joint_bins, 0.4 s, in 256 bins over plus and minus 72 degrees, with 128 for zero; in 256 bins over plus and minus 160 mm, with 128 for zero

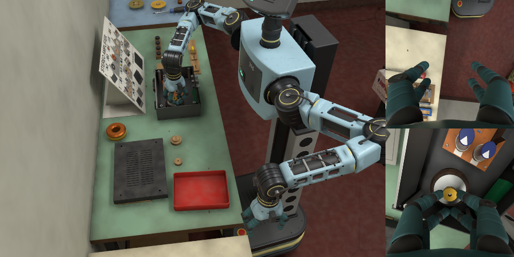R joints 55 72 -74 132 70 -84 -137, 340 -243 890, 0 0 -100, -96 -29 0, 20, tips 19 -18 131, 19 18 131, -19 7 127, -19 -7 127. L joints 69 126 -74 129 98 -81 3, 246 480 1001, 0 0 -100, -100 2 0, 76, tips 19 46 131, 19 -46 131, -19 -46 131, -19 46 132. Torso joints 720. Base. Camera 561 986 2030, -16 -67 -73, -96 27 -4

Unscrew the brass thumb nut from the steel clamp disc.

128 130 128 129 128 129 105 11 128 128 128 128 128 128 128 128 128 128 128 128 128 128 128 128 128 128 128 172 128 128 128 128 128 128 128 128 128 128 128 128 128 128 128 128
